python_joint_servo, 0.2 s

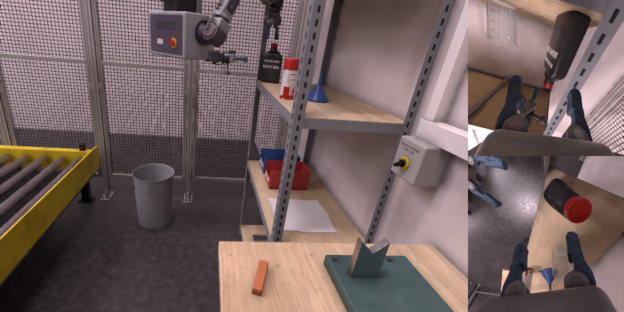R joints 155 2 -5 77 1 -78 -86, 446 -265 1490, 0 0 -100, 98 -18 0, 61. L joints 104 -5 39 109 -56 58 -92, 378 -144 1356, 65 -76 0, 76 65 0, 72. Torso joints 803. Base. Camera -972 -1263 1468, 71 59 -39, 67 -74 8
right.servo_j([2.705, 0.041, -0.090, 1.348, 0.017, -1.358, -1.508])
right.gripper.move(0.061)
left.servo_j([1.822, -0.094, 0.678, 1.908, -0.975, 1.004, -1.611])
left.gripper.move(0.072)
torso.move(0.803)
base.move(0.000, 0.000, 0.000)

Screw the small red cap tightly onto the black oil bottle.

right.servo_j([2.707, 0.041, -0.087, 1.354, 0.018, -1.356, -1.507])
left.servo_j([1.823, -0.095, 0.674, 1.913, -0.983, 1.006, -1.616])
base.move(-0.014, 0.014, 0.000)
